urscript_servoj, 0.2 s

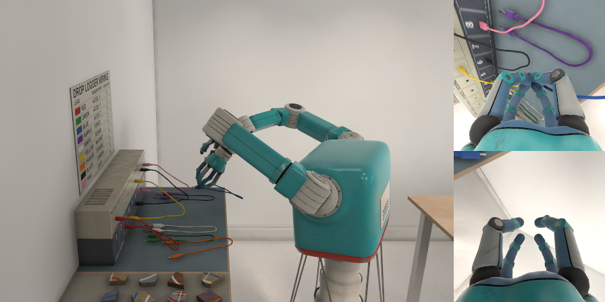R joints 101 51 -77 103 -127 71 -58, 621 -117 117, 77 8 -64, 53 -65 55, 29, tips 0 -21 123, 21 0 123, 0 21 123, -21 0 123. L joints 125 32 -103 97 -92 88 -6, 521 100 78, 47 41 -78, 8 -90 -43, 4, tips 0 11 119, 4 0 116, 0 -6 117, -13 0 121. Torso joints 277. Base. Camera -231 1346 650, 44 -85 -29, -89 -46 2
servoj([1.7597, 0.8931, -1.3507, 1.8050, -2.2099, 1.2328, -1.0153]) # right
rq_move(196) # right
set_thumb([0.000, -0.021, 0.123]) # right
set_index([0.021, 0.000, 0.123]) # right
set_middle([0.000, 0.021, 0.123]) # right
set_ring([-0.021, 0.000, 0.123]) # right
servoj([2.1878, 0.5518, -1.7957, 1.6880, -1.6100, 1.5319, -0.1010]) # left
rq_move(248) # left
set_thumb([0.000, 0.011, 0.119]) # left
set_index([0.004, 0.000, 0.116]) # left
set_middle([0.000, -0.006, 0.117]) # left
set_ring([-0.013, 0.000, 0.121]) # left
set_torso([0.277])
set_base([0.000, 0.000, 0.0000])

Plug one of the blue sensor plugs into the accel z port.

servoj([1.7495, 0.8002, -1.3750, 1.8384, -2.2799, 1.3227, -0.8744]) # right
rq_move(195) # right
set_thumb([0.000, -0.022, 0.123]) # right
set_middle([0.000, 0.022, 0.123]) # right
servoj([2.1930, 0.6728, -1.7835, 1.7953, -1.5294, 1.5523, -0.0446]) # left
rq_move(255) # left
set_thumb([0.000, -0.006, 0.107]) # left
set_index([-0.015, 0.000, 0.100]) # left
set_middle([0.000, 0.015, 0.100]) # left
set_ring([0.016, 0.000, 0.097]) # left
set_base([0.000, 0.000, -0.0003])
